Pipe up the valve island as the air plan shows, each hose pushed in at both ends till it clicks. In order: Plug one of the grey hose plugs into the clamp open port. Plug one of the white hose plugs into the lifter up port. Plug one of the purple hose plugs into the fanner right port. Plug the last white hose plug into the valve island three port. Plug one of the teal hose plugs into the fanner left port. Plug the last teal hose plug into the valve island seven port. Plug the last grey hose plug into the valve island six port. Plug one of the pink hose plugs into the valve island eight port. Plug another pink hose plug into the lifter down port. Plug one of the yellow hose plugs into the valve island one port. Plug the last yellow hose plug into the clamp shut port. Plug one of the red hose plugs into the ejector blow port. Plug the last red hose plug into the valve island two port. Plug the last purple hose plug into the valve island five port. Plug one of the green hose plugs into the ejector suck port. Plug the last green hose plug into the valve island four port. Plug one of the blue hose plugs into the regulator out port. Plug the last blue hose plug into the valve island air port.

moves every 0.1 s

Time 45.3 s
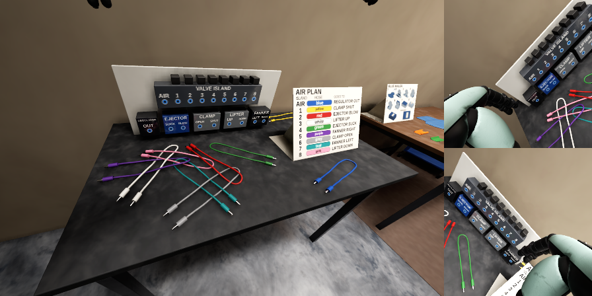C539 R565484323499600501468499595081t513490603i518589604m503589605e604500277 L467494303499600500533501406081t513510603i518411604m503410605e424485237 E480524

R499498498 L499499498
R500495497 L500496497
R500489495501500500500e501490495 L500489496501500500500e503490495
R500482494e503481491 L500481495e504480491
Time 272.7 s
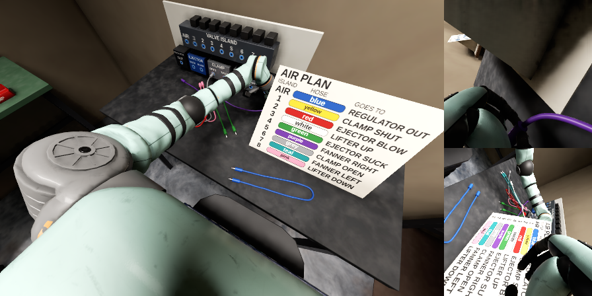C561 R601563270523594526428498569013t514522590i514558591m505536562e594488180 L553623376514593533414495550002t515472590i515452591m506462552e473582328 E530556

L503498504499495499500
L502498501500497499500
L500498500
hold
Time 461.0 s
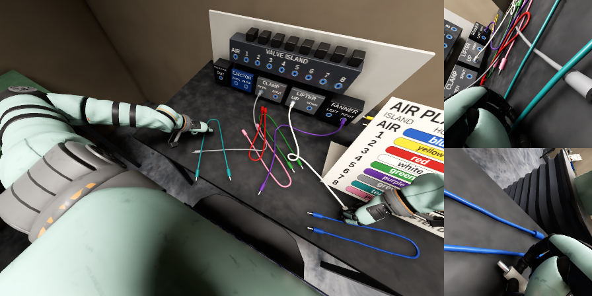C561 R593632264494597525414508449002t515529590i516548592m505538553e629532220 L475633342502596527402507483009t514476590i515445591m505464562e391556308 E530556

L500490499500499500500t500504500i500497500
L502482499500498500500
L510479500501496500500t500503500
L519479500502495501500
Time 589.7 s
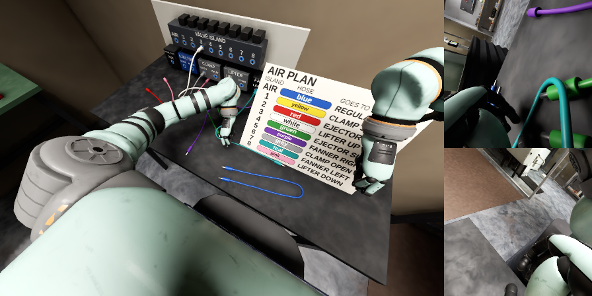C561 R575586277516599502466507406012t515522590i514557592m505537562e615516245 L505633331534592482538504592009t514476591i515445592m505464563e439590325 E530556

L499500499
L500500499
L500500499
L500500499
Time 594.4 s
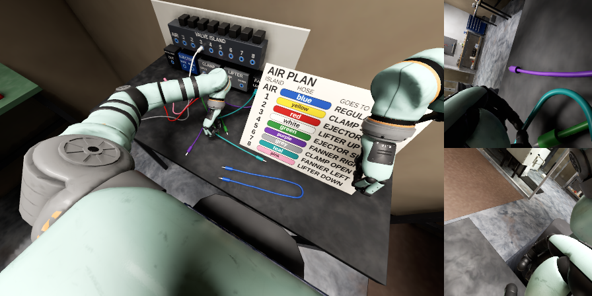C561 R575587277516599502466507406012t515522590i514557592m505537562e615516245 L488627338530592476567498574000t514470591i516456592m505462553e430575331 E530556

L499499499
hold
hold
hold
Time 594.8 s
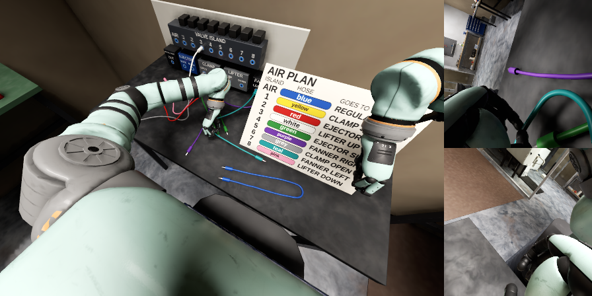C561 R575587277516599502466507406012t515522590i514557592m505537562e615516245 L488627338530592476567498574000t514470591i516456592m505462553e430575331 E530556

hold
hold
L501498499
hold
hold
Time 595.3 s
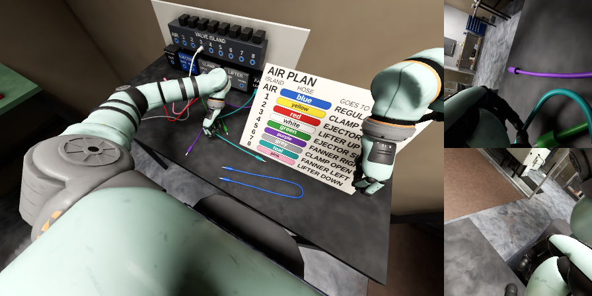C561 R575587277516599502466507406012t515522590i514557592m505537562e615516245 L488627338530592476567498574000t514470591i516456592m505462553e430575331 E530556

hold
L498498498501502500500
L497498499501504499500e500496502
L496498500501506499500e500494503
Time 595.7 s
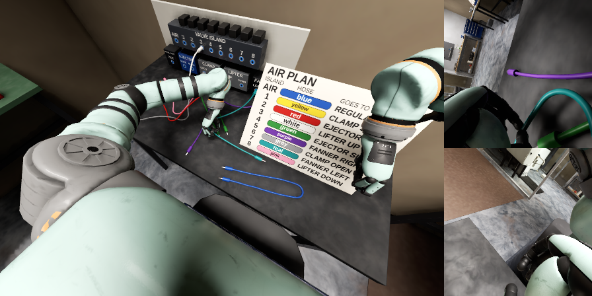C561 R575586277516599502466507406012t515522590i514557592m505537562e615516245 L488627338529592475570497571000t514470591i516456592m505462553e430574331 E530556

L495498500501508499500e500494503
L494498500501508499500e499494502
L494498500501507499500e499494502
L495498500501507499500e500495501
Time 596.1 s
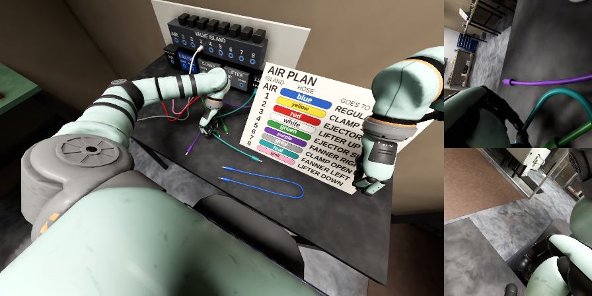C561 R575586277516599502466507406012t515522590i514557592m505537562e615516245 L485627338528592473578494562000t514470591i516456592m505462553e429571332 E530556

L496498500501506499500e500495501
L497498499501505499500
L498498499501504499500
hold
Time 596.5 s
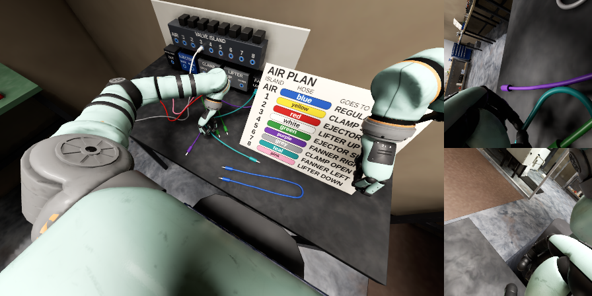C561 R575587277516599502466507406012t515522590i514557592m505537562e615516245 L484627338527592472582492556000t514470591i516456592m505462553e428570332 E530556

L499498499
hold
hold
R493502502t499498500i500501500 L500499497
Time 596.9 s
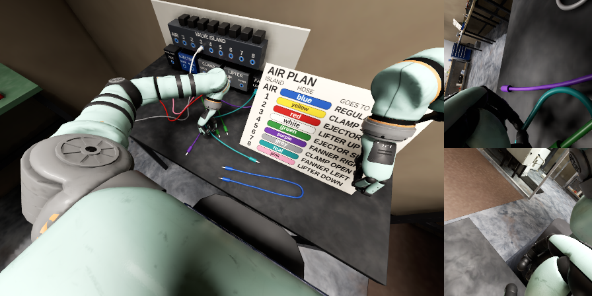C561 R574587277516599502466507406012t515522590i514557592m505537562e615516245 L484627338527592472582492556000t514470591i516456592m505462553e428570332 E530556

R484506507500501499500 L499499496
R477509511500502498500i500501500 L498499495500501500500
R472512514500502497500 L498500494
R470514514500502498500 L498500493500501500500
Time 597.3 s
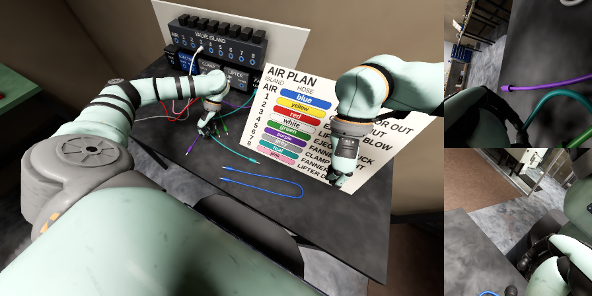C561 R564592283519598500464508407014t514520590i514558592m505537562e609520255 L483627336527592472583492555000t514470591i516456592m505462553e427570331 E530556

R470515514500502498500 L497500492
R471516514500502498500 L498499493500501500500
R472517514500502498500 L498499494
R473517514500502498500 L499499495500501500500
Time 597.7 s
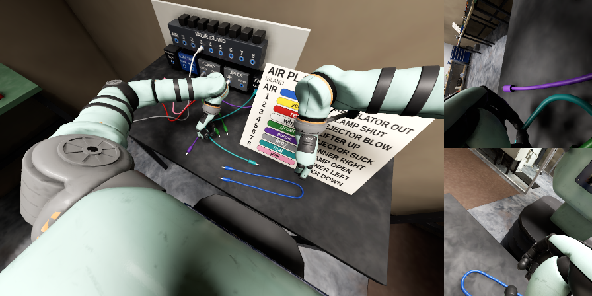C561 R551600290523597498462508408014t514520590i514558592m505537562e598527267 L482628334527592472584492554000t514470591i516456592m505462553e426570331 E530556

R473518514500502498500 L499499496
R473519514500502498500
R474520513501502498500
R475521513501501498500
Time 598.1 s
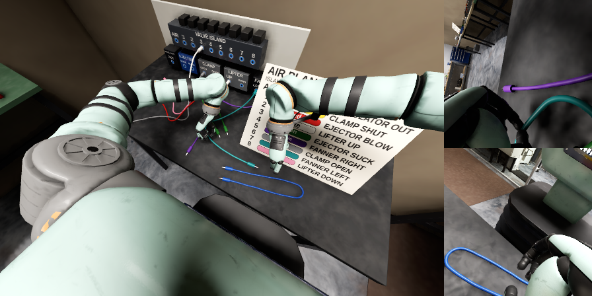C561 R539609296527596497459508409014t514520590i514558592m505537562e586535276 L482628333527592472584492554000t514470591i516456592m505462553e426570330 E530556

R476521513500501498500
R476522512500501498500
R477522512500501498500
R480521511500500498500
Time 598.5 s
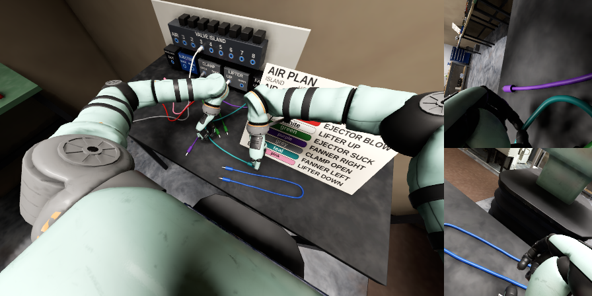C561 R529619302530595494458508409014t514520590i514558592m505537562e571544281 L482628333527592472584492554000t514470591i516456592m505462553e426570330 E530556

R484519509
R488514507501500499500
R491510504501501499500
R495505501e492510500
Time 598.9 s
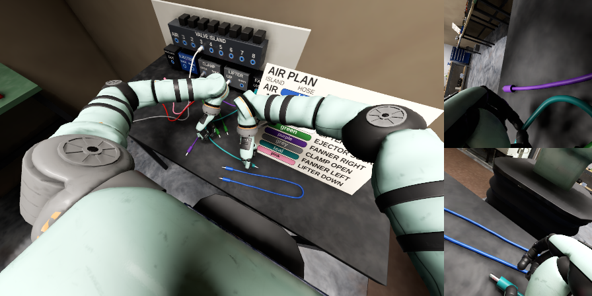C561 R524626305532595494458509410014t514520590i514558592m505537562e561550282 L482628333527592472584492554000t514470591i516456592m505462553e426570330 E530556

Re498506500
hold
hold
hold
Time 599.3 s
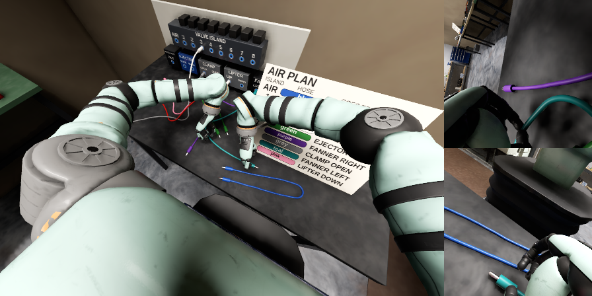C561 R523626306532595495458509410014t514520590i514558592m505537562e561552282 L482628333527592472584492554000t514470591i516456592m505462553e426571331 E530556

hold
R500501499
R500505498499501500500e499510499
R500508497499502500500e499514499
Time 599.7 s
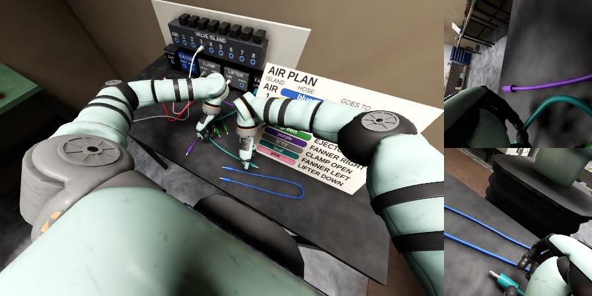C561 R523628305532595493457508410014t514520590i514558592m505537562e561553282 L482628333527592472584492554000t514470591i516456592m505462553e426570331 E530556

R500510498499502501500e498514498
R500511498499502501500e497514497
R500511497499503500500e498514497
R500507497e498512497
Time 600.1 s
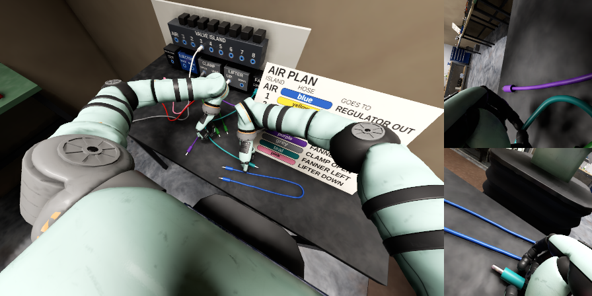C561 R523633305531595490454506412014t514520590i514558592m505537562e560559281 L482627333527592472584492554000t514470591i516456592m505462553e426570330 E530556

R500504498500501501500
hold
R500500498
hold
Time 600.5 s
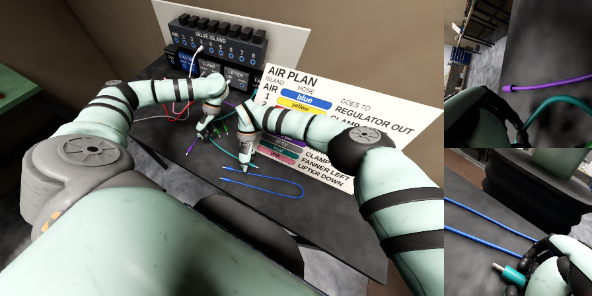C561 R523634305530595490453506412014t514520590i514558592m505537562e560561280 L482628333527592472584492554000t514470591i516456592m505462553e426570331 E530556

hold
Rt500502500i500497500
Rt501505500i501495500
Ri501495500
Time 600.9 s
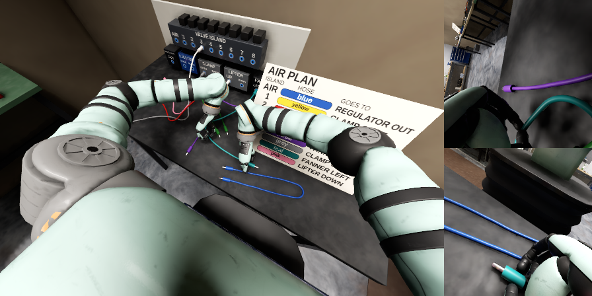C561 R523634305530595490453506412010t514523590i515555592m505537562e560561280 L482628333527592472584492554000t514470591i516456592m505462553e426570331 E530556

Ri501495500
Ri500495500
Rt500501500i500495500
Rt500502500i500495500
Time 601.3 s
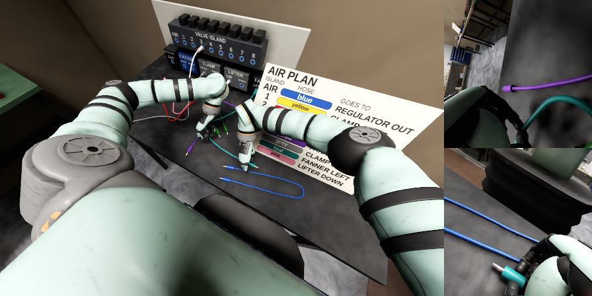C561 R523634305530595490453506412005t515526590i515550592m505537562e560561280 L482628333527592472584492554000t514470591i516456592m505462553e426570331 E530556

Rt500503500i501495500
Rt500502499i501497498
Rt501509496i502490494m500500498
Rt502515492i503485490m500500497
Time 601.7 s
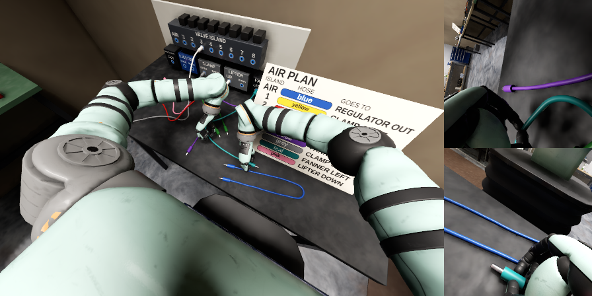C561 R523634305530595490453506412003t515527590i516548592m505537561e560561280 L482628333527592472584492554000t514470591i516456592m505462553e426570331 E530556

Rt502517491i503484489
Rm500500497
hold
Rm500500497
Ri503483489
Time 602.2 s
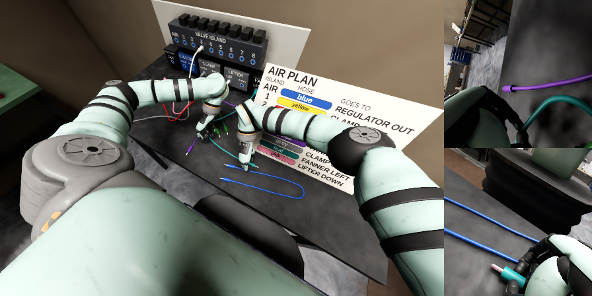C561 R523634305530595490453506412002t515527590i516548592m505537557e560561280 L482628333527592472584492554000t514470591i516456592m505462553e426570331 E530556

hold
Rt502517491m500500498
hold
hold
Rt502516491i503485489m500500499
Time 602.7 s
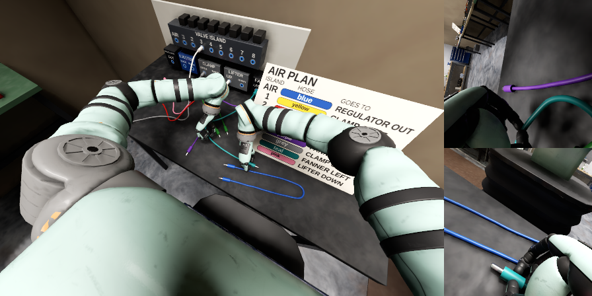C561 R523634305530595490453506412002t515527591i516548592m505537555e560561280 L482628333527592472584492554000t514470591i516456592m505462553e426570331 E530556

Rt501510495i502492494m500500503
Rt500502499i500501499m500499506
Rt500499500i499505500m500499506
Ri498505500m500500505
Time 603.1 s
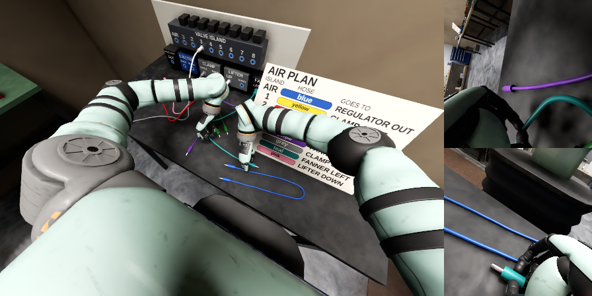C561 R523634305530595490453506412003t515527590i516550592m505536560e560561280 L482628333527592472584492554000t514470591i516456592m505462553e426570330 E530556

Rm500501503
Ri499502499
R501500499
R501501499i499501500e498506499
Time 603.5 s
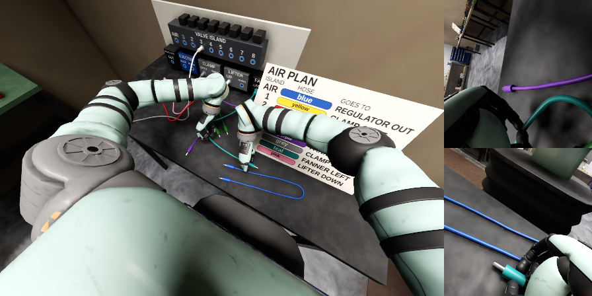C561 R523634305530595490453506412006t515526591i515553591m505537562e560562280 L482628333527592472584492554000t514470591i516456592m505462553e426570331 E530556

hold
hold
Ri499500500
Ri499499500
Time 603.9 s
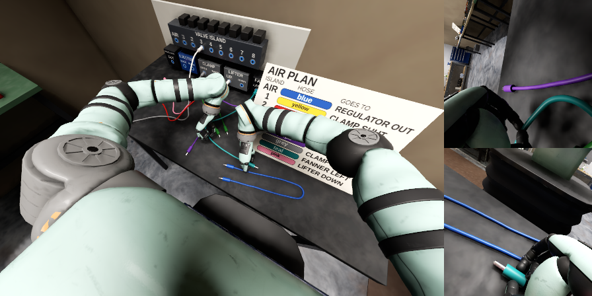C561 R523634305530595490453505412007t515526591i515554591m505537562e560563280 L482628333527592472584492554000t514470591i516456592m505462553e426570331 E530556

Rt500504500i500496500
hold
Ri501495500
Rt500501499i501497499
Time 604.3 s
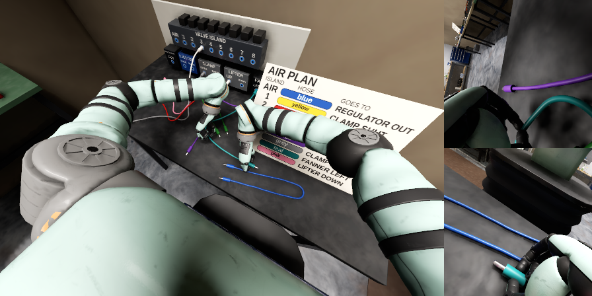C561 R523634305530595490453505412003t515529591i515552592m505537562e560563280 L482628333527592472584492554000t514470591i516456592m505462553e426570331 E530556

Rt501508495i502491495m500500498
Rt502514491i503486491m500500497
Rt502515491i503485491
Rm500500497
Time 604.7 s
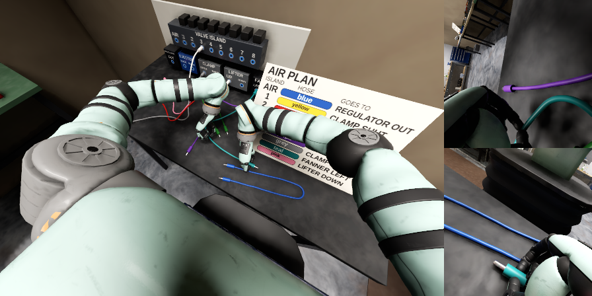C561 R523634305530595490453505412001t515530589i515550591m505537560e560563280 L482628333527592472584492554000t514470591i516456592m505462553e426570331 E530556

hold
Rm500500497
Ri503485492
hold
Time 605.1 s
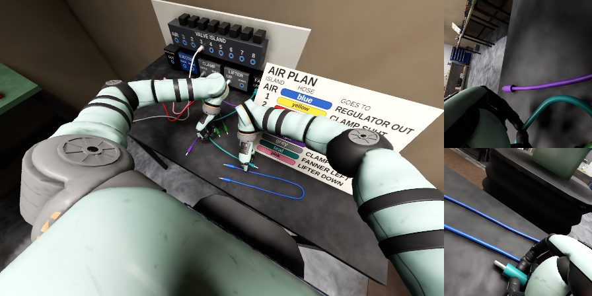C561 R523634305530595490453505412001t515530590i515550591m506537557e560563280 L482628333527592472584492554000t514470591i516456592m505462553e426570331 E530556

Rm500500498
hold
hold
Rt502515491m500500498 Lt501492496i501507496
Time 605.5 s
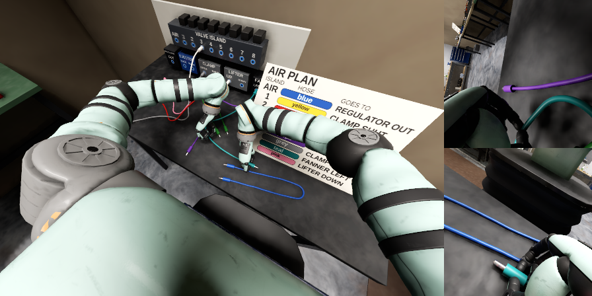C561 R523634305530595490453505412001t515530590i515550591m506537555e560563280 L482628333527592472584492554000t514470591i516456592m505462553e426570331 E530556

Lt501498498i500499498m500501504
Lt500505499i499491499m500501508
Lt500508499i499489499m500501505
Lt500508500i499490500
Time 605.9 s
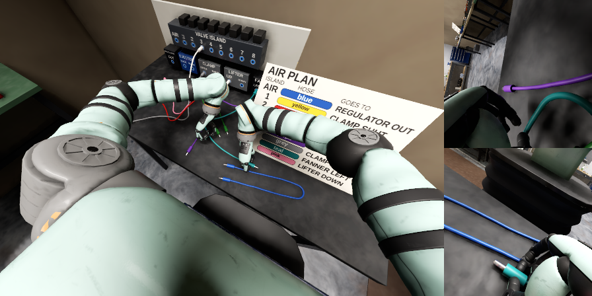C561 R523634305530595490453505412001t515530590i515550591m506537553e560563280 L482628333527592472584492554007t514475590i515447591m505464559e426570331 E530556

Lt500505500i499495500m500500502
Lt500502500m500500503
Lt500499500m500500503
Lt500499500
hold
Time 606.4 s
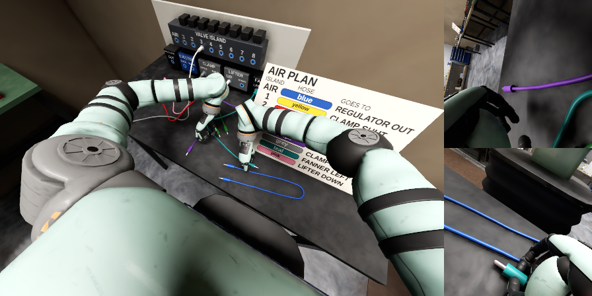C561 R523634305530595490453505412001t515530590i515550591m506537553e560563280 L482628333527592472584492554011t514477590i514444591m505464562e426570331 E530556

hold
hold
L499487498502498499500
L497476498504494498500
L496473499505489499500
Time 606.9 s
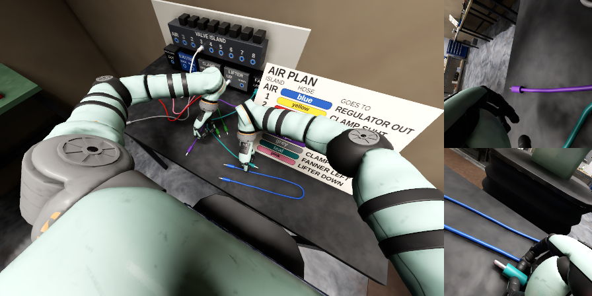C561 R523634305530595490453505412001t515530590i515550591m506537553e560563280 L481621333530593478580488559011t514477590i514444591m505464562e423567330 E530556

L497475500504486500500
L498478501502484501500
L499481503502483501500
L499485504502483501500
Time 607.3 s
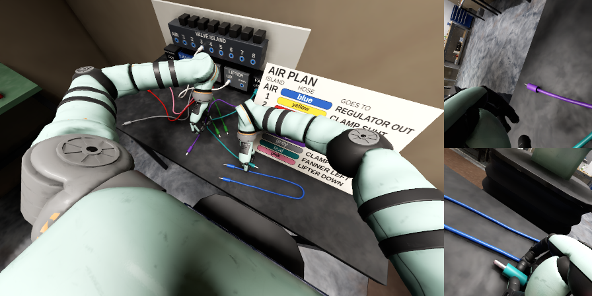C561 R523634305530595490453505412001t515530590i515550591m506537553e561563280 L480612335533594490563486576011t514477590i514444591m505464562e417560329 E530556

L499487504501483502500
L500488504501484502500
L501488505502484501500
L500489505502483501500
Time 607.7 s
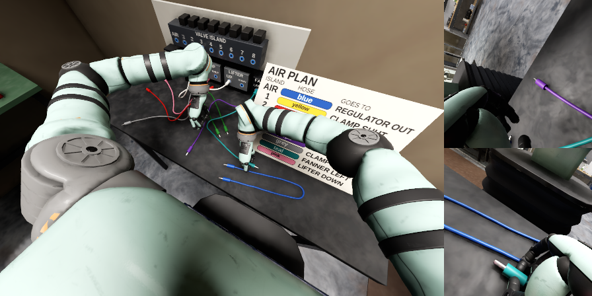C561 R523634305530595490453505412001t515530590i515550591m506537553e561563280 L480608338532595501542485590011t514477590i514444591m505464562e414556328 E530556

L499490504502483501500
L499491503501483501500
L499491503500485501500
Re499507498 L500493502500491501500
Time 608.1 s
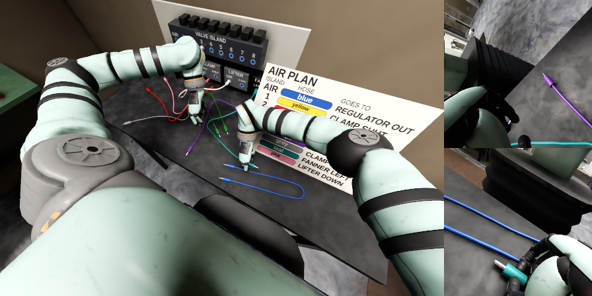C561 R523634305530595490453505412001t515530590i515550591m506537553e561563280 L479604340529595509520485597011t514477590i514444591m505464562e411553327 E530556

Re500513496
Re501515496
R501497498 L500497499500497500500
R500490498e502501500 L499494502500490500500
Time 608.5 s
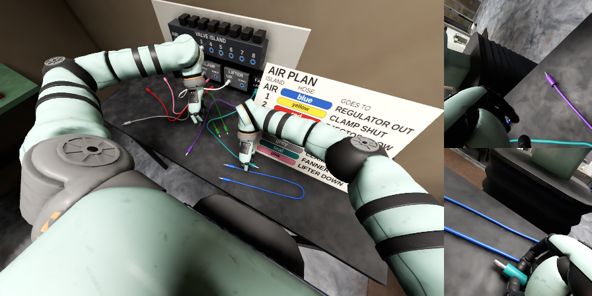C561 R523634305530595490453505412001t515530590i515550591m506537553e562567279 L479604340528595510517485597011t514477590i514444591m505464562e410552326 E530556

R499482499500499498500e501494502 L498491503499485500500
R498476499500498497500e498486504 L497490503498483500500
R498472499501497496500e496481505 L497490503498483500500
R498470500501496494500e493478505 L498490504499483500500
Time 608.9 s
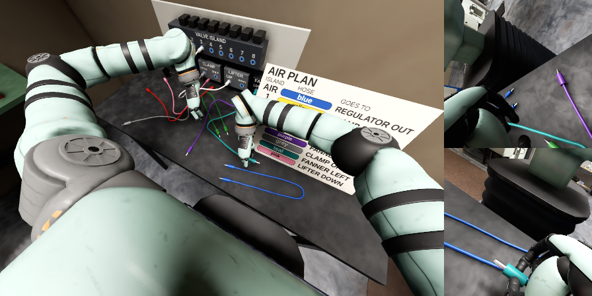C561 R522623306535593492457509410001t515530590i515550591m506537553e563562280 L478600343525596515489487599011t514477590i514444591m505464562e406549324 E530556

R498471500500496494500 L498491503499483501500
R498471501500496494500 L498491503499483501500
R499471503500496494500 L498491504499483500500
R498472503500496493500 L497492504498484500500
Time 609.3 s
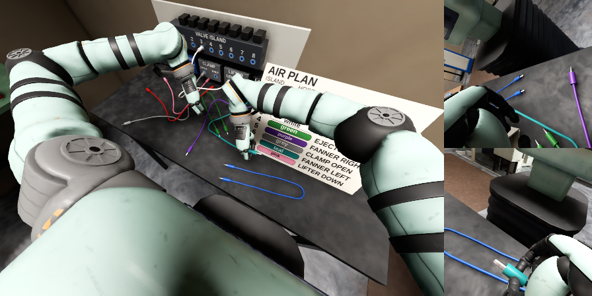C561 R522612307543590494463512408001t515530590i515550591m506537553e558551282 L477597345520596519466489593011t514477590i514444591m505464562e403545321 E530556

R497473503501496494500 L497492503498484500500
R498476503501496495500 L497493503499483500500
R499480503500497496500 L497493503499483500500
R498484502500497497500 L497493503499483500500
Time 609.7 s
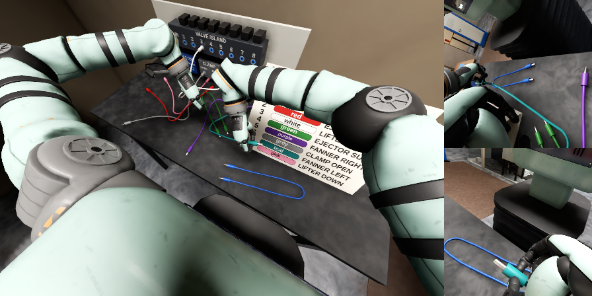C561 R521601309551586498470516406001t515530590i515550591m506537553e552542282 L475594347514597521440491580011t514477590i514444591m505464562e400541318 E530556

R499490501500498497500 L498494504499484501500
R500495499 L497495503499486501500
L498496502499489500500
L499497501499491500500
